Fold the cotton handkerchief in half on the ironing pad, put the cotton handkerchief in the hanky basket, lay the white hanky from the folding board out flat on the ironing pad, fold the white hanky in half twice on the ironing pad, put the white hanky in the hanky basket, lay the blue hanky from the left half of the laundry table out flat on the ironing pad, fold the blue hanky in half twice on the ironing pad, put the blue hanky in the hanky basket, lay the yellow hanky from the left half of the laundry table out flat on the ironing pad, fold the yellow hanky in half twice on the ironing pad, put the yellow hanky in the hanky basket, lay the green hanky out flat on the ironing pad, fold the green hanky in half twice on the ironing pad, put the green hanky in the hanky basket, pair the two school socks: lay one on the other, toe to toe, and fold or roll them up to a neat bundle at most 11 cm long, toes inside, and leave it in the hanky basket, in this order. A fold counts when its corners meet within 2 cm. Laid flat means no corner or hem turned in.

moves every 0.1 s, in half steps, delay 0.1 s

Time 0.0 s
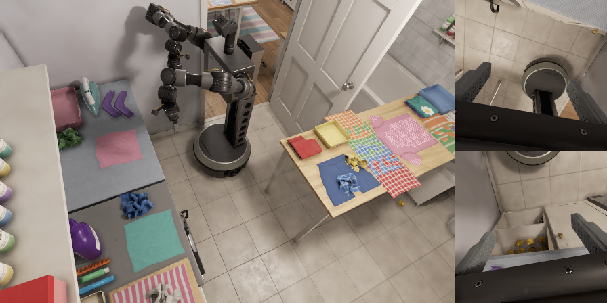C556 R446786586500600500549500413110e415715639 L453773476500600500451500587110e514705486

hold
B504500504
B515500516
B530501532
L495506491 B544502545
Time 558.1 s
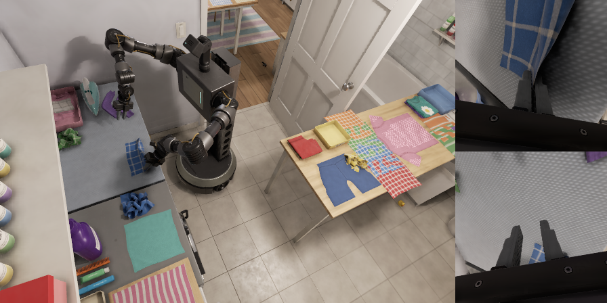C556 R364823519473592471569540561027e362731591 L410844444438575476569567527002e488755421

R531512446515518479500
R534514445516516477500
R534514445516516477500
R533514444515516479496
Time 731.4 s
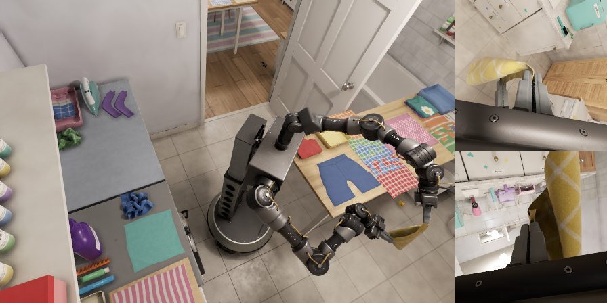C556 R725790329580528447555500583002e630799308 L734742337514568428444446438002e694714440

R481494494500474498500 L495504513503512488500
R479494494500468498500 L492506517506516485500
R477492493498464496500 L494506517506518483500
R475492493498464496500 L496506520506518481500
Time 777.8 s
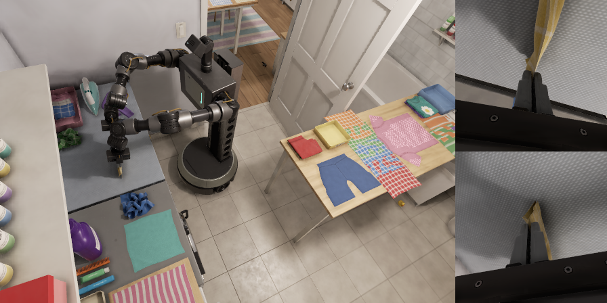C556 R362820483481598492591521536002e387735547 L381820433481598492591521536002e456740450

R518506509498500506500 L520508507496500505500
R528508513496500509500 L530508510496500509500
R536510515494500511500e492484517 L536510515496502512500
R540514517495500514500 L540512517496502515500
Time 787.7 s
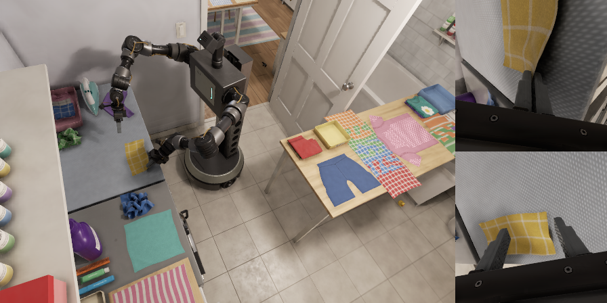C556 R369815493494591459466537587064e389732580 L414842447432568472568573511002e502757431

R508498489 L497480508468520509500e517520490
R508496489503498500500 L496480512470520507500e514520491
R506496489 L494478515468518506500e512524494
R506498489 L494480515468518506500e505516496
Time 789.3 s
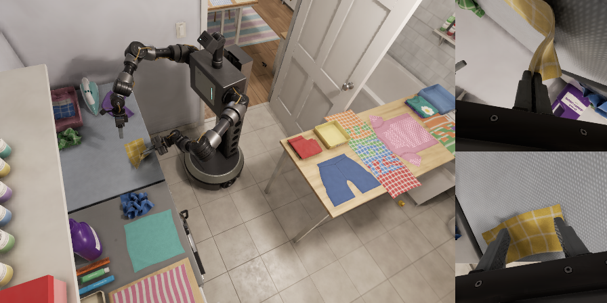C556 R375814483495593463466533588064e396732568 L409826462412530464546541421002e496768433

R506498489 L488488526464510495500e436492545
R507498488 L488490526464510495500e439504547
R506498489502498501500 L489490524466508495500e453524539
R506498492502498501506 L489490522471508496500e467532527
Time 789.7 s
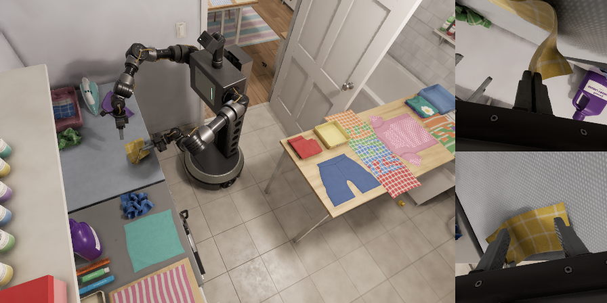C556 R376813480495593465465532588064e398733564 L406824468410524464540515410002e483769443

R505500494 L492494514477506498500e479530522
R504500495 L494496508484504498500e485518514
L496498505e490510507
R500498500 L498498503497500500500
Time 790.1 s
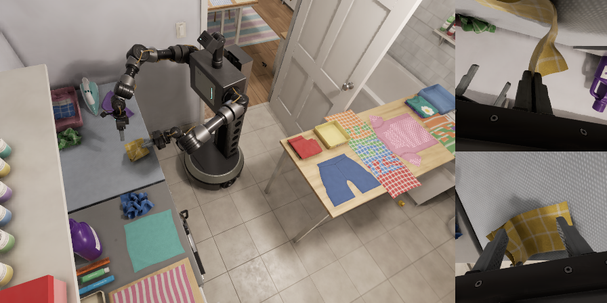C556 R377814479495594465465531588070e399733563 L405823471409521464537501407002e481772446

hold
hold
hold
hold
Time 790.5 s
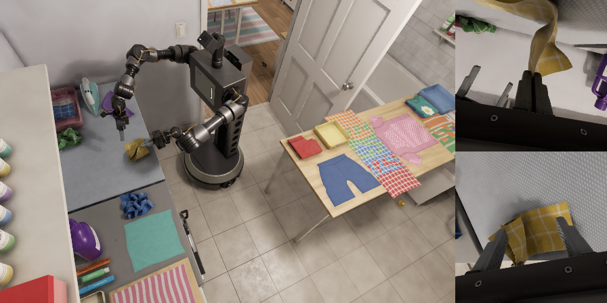C556 R377813479495594465465531588070e399733563 L405823471409521464537500407002e480773447

hold
hold
hold
hold
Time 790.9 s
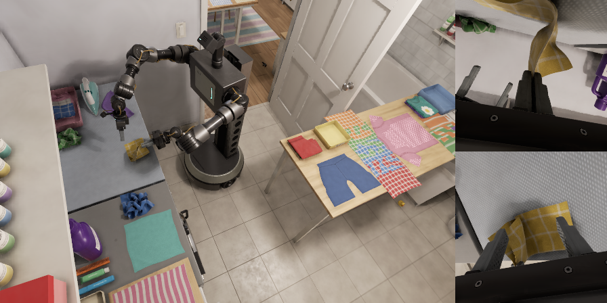C556 R377813479495594465465531588070e399733563 L405823471409521464537500407002e480773447

hold
R512500494503492500500
R524500488504484501494
R537502481505474504500
R544502475506468505500 L501500498
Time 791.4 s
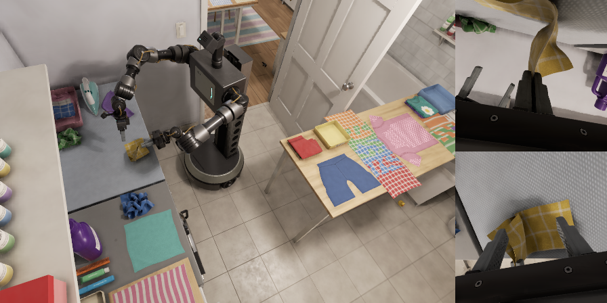C556 R380813477497594467458529586069e402733560 L405823471409521464537500407002e480773447

R546502475506466505500
R548502473506466505495e532510464
R549506475508466503500
R548512476508468503500
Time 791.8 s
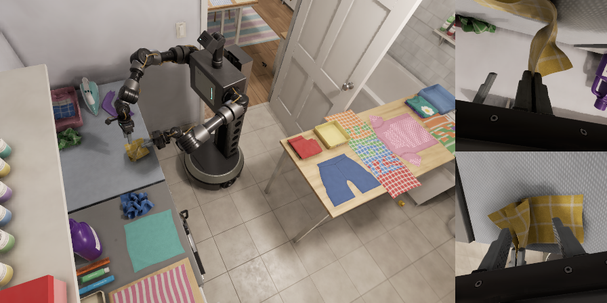C556 R390814472501596471437523574059e409734552 L405823471409521464537500407002e480773446

R541520479506476502500
R537530481506484499500e523534470
R525542484504492498500
R515548486501496498503
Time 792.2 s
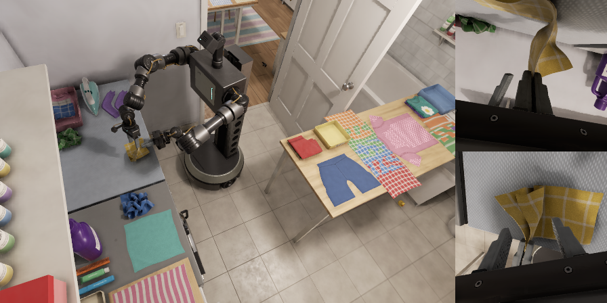C556 R397818468505597476427520565059e414738547 L405823471409521464537500407002e480773446

R508548489
R504540491
R502532494500500500496
R501522496
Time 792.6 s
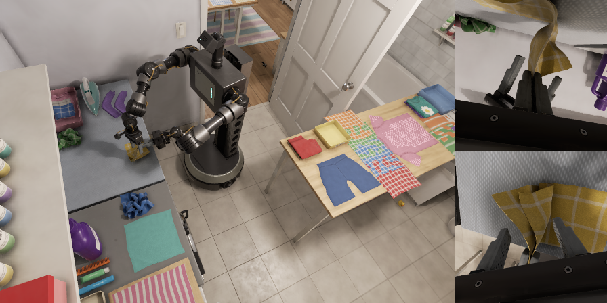C556 R399828465506597476426520564062e415747543 L405823471409521464537500407002e480773446

R501510498
hold
hold
R500500500
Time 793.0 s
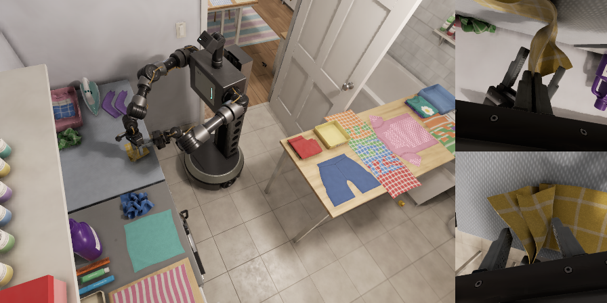C556 R400830465506597477426520564058e416748542 L405823471409521464537500407002e480773446

hold
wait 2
R499500502500504500495
R498502503501508498500
R495506506500512497495
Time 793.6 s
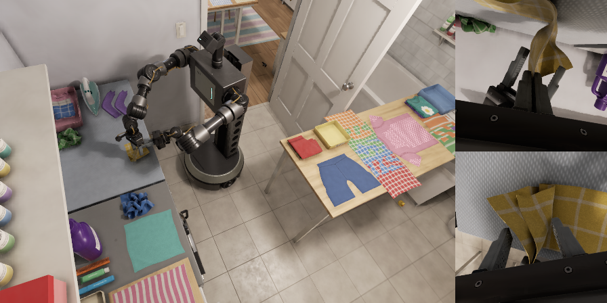C556 R400830465506597476426520564058e416748542 L405823471409521464537500407002e480773446

R494508505500514497500
R492508504500516497495
R493506502501518498500
R493504502501520498495
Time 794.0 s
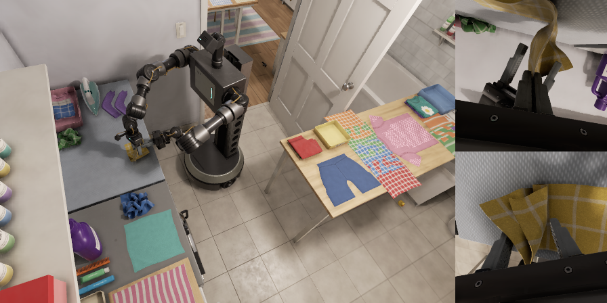C556 R398832466505597476433521571053e414749543 L405823471409521464537500407002e480773446

R493504500500520497495
R487504498500520497500
R482506497500522497495
R482504497500522497500
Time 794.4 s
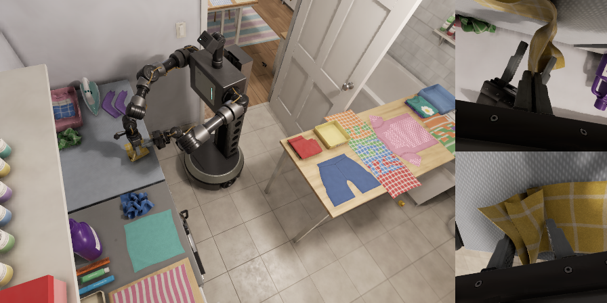C556 R396833465503597475444522580043e414751543 L405823471409521464537500407002e480773446

R484502495498522499495
R484500495497518500500
R482500497499516502495
R478500499499514502500
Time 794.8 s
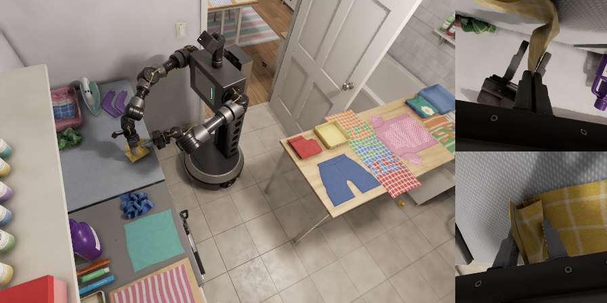C556 R393833465501597474457524587033e414753542 L405823471409521464537500407002e480773446

R480500497499512502495
R481500498498506503500
R484498498498502503495
hold
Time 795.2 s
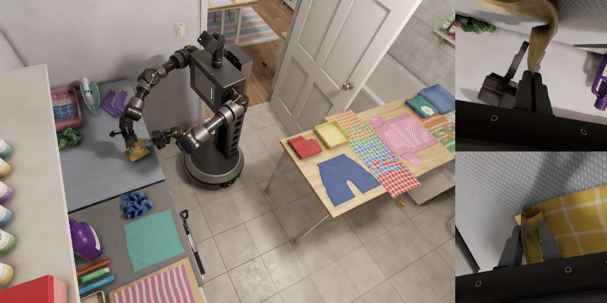C556 R388834464497596473464524590018e414755542 L405823471409521464537500407002e480773446

R497498500499500502495
hold
hold
R500500500500500500497
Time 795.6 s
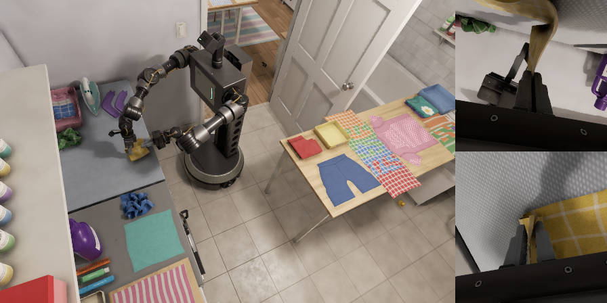C556 R387833464496596472464524590013e414754542 L405823471409521464537500407002e480773446

hold
hold
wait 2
R496500499499506494500
R490500500500510490497
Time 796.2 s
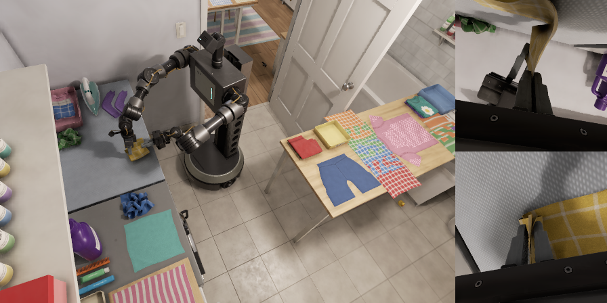C556 R387833464496596472464525590010e414755542 L405823471409521464537500407002e480773446

R487500500501510486500
R487500500500508487500
R490500500500506490504
R493498500500502493500
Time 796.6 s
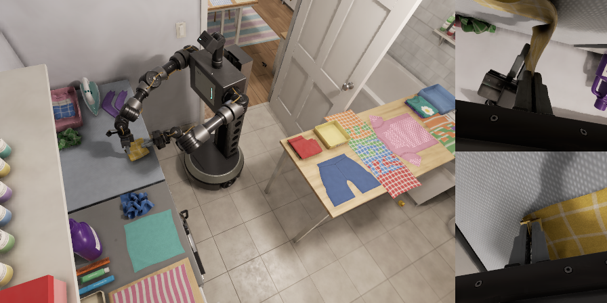C556 R385833464503596472473528592004e416759540 L405823471409521464537500407002e480773446

R497500500
hold
hold
R499498502500502500497
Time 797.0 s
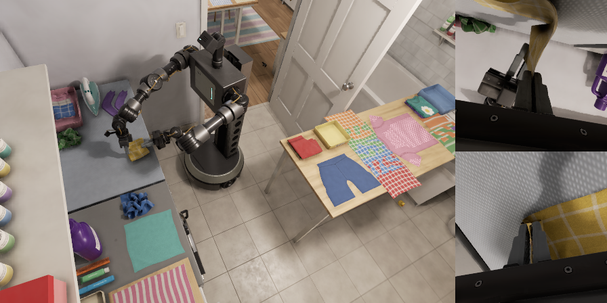C556 R384833464506596473474528592006e417761539 L405823471409521464537500407002e480773446

hold
hold
R500500500
hold
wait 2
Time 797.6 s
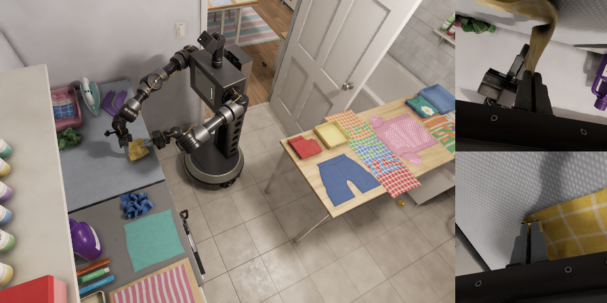C556 R384833464505596473475528593002e417761539 L405823471409521464537500407002e480773446

R498502503497498500500 L498502506494502495500e506500495
R497500508494498501500 L496502512487504490500e509500492
R493500512490498500500 L491504518481506486500
R495496514488496499500 L489506524479506482500
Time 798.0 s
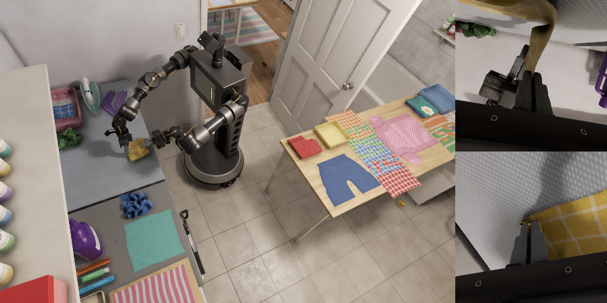C556 R384833465505595470474530592002e414759541 L404824472409522464535493407002e481773446

R492496514487494500500 L491508526477506480500
R493494512487494500500 L493508522476508479500
R493496512487496500500 L493508522474508481500
R493496512487496500500 L492506521476508482500
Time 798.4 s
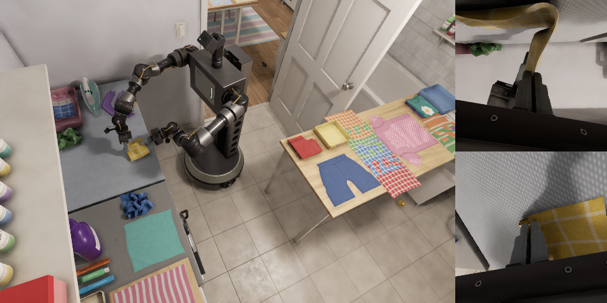C556 R382833468506592462471538588002e403756551 L402825477411528463529472408002e485776442

R494498515487496500500 L490506523477508480500
R491498516487494500500e461510545 L492508521476508479500
R493500512487494500500 L492508521474508481500
R493502512487496500500 L490508523474508481500
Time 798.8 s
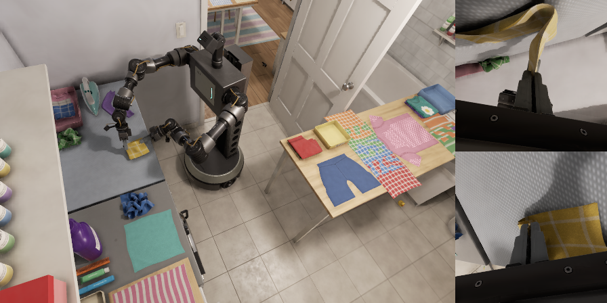C556 R380832470507589454467546583002e394756561 L400827481414534462519453414002e490789441

R494504515487498500500 L489510522477510480500
R494504515487498500500 L492512521478512479500
R495506514489498502500 L493514520480512480500
R494508511489498502500 L493514520480512480500
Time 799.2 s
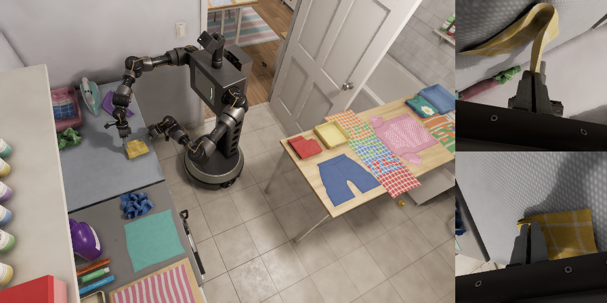C556 R379833474507584446465553577002e387759571 L398829486417541463503436423002e492806447

R493510512489498502500 L490514520480512480500e497544530
R493510512489498502500 L489514522478512479500
R493508512489498502500 L491512518478512479500
R495510514489498502500 L494518521480512477500
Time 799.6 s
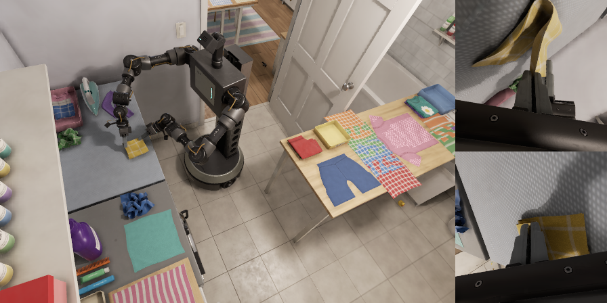C556 R378835476506580440464558573002e384762576 L396832490420547463489427433002e492812451

R496508512492498501500 L494512518482512481500
R494508511492500501500 L494512518483510482500
R494506508493500502500 L496508512487508488500
R498504506494500501500 L498506509492506491500
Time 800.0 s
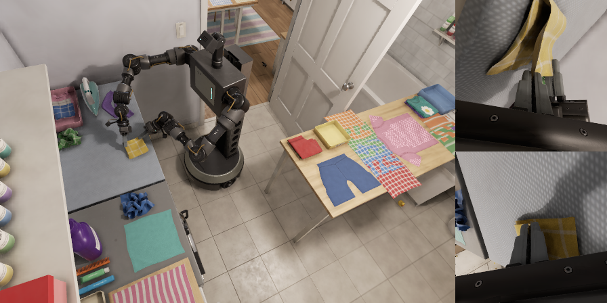C556 R377837478506576435463562569002e381765582 L395835493424552462474421444002e491821460

hold
L500502503498500499500
R500498497
hold
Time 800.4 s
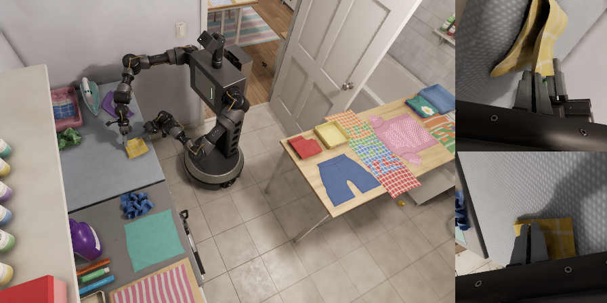C556 R376837479506575434462563568002e380766584 L394835494424553462471420447002e489821461

L502500501
hold
hold
R499502502499500502500 L500504503496504495500
R498504503496498502500 L500508507494508491500
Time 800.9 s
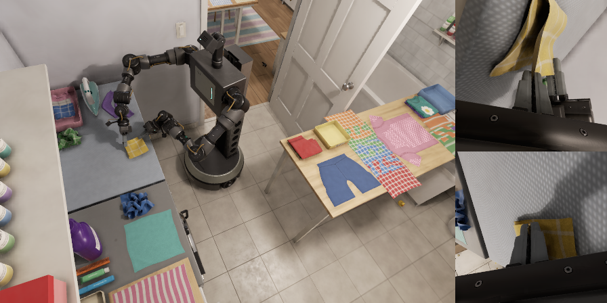C556 R376837479506575434462563568002e380766584 L394835494424553462471420447002e490821461

R497508508496498502500 L499514512491510486500
R496510509493498502500 L496516515486512482500
R494512508493500502500 L496518515486514479500
R494514508493500502500 L498518513486514479500
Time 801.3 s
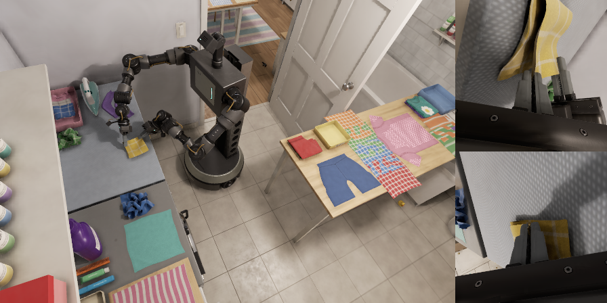C556 R376839480506573432460564565002e379768586 L394838496427557463459420457002e489825466

R495514506493500502500 L498520513488514479500
R496514505 L499520512492514481500
R495512504496502502500 L500516510494510485500
R496508502 L501512508496506489500
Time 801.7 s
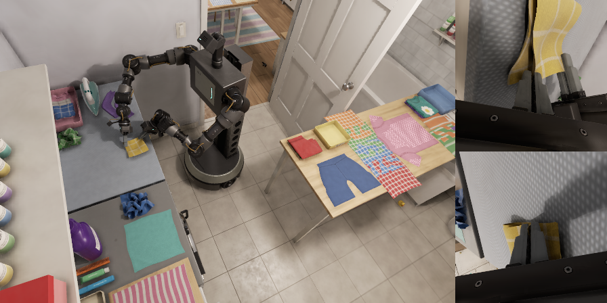C556 R375842482504570429459566563002e378772590 L393842498432564464444423468003e486830477

R497504500497502500500
L501502506
L500500503501502498500
hold
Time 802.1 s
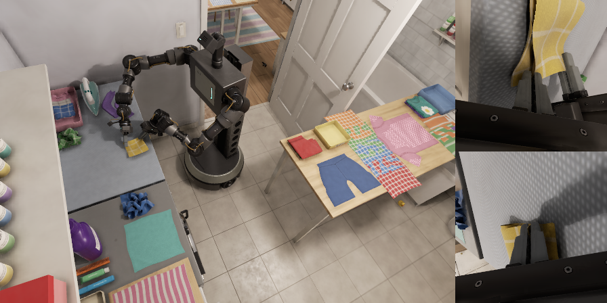C556 R375843482504570428460567563002e378773591 L393843498433565464442424469003e486830479

L502502504
hold
R498496496500500500510
R500492493
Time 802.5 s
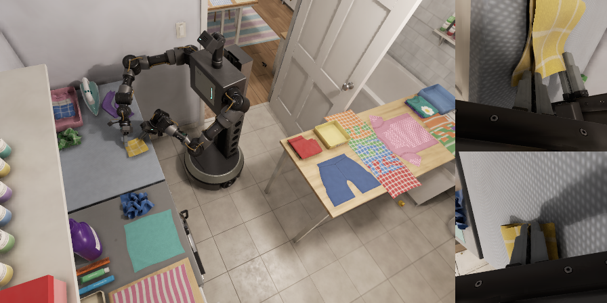C556 R375843482504570428460567563002e378773591 L393843499433566465442424469003e486830479

R496490489
R489496492
R478498493
R472500494
